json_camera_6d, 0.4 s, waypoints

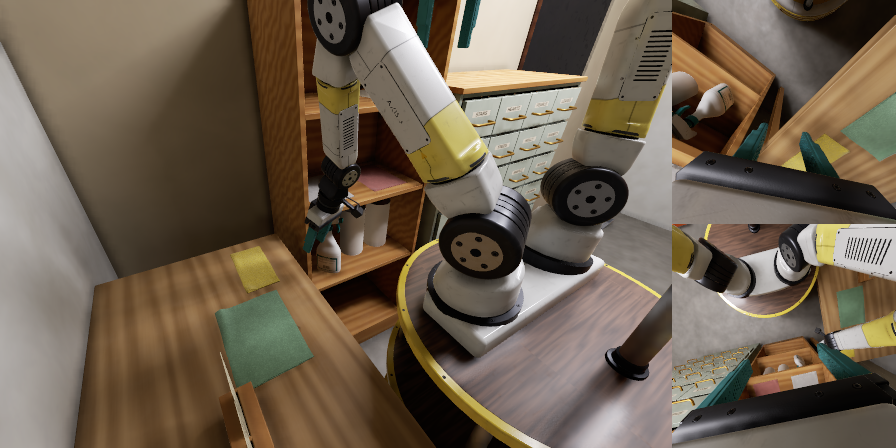R 220 -371 608, -1 85 53, -86 26 -44, 110. L -64 55 891, -29 72 63, -55 41 -72, 55. Camera 1363, 1 -85 -53
{"right": {"position": [0.220, -0.371, 0.608], "rotation": [0.508, 0.461, -0.727, -0.861, 0.261, -0.436], "gripper": 0.110}, "left": {"position": [-0.064, 0.055, 0.891], "rotation": [0.780, 0.561, -0.275, -0.553, 0.414, -0.723], "gripper": 0.055}}

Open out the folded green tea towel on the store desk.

{"right": {"position": [0.219, -0.371, 0.608], "rotation": [0.508, 0.462, -0.727, -0.861, 0.261, -0.436], "gripper": 0.110}, "left": {"position": [-0.161, 0.121, 0.803], "rotation": [0.562, 0.486, -0.669, -0.825, 0.281, -0.490], "gripper": 0.024}}
